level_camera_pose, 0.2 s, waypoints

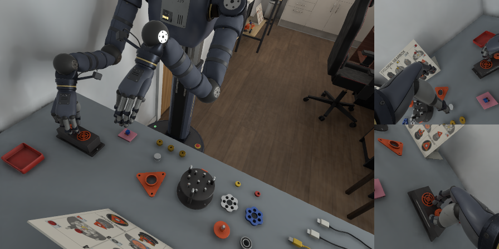R -334 604 541, 1 100 0, 10 0 -99, 29, tips 15 25 124, 24 68 125, 6 69 126, -10 40 66, -21 39 59. L -114 434 479, 0 100 0, 44 0 90, 96, tips 15 12 123, 21 -106 124, 4 -106 125, -13 -107 122, -28 -104 102. Base. Camera 675, 9 70 70, 99 -13 0
R416651385501600500510500401029t500500500i500500500m500500500r500500500l500500500 L471609370500600500544500590096t500500500i500500500m500500500r500500500l500500500 B500500500

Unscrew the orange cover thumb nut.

R415651385500600500510500401028t500499500i500499500l499501499
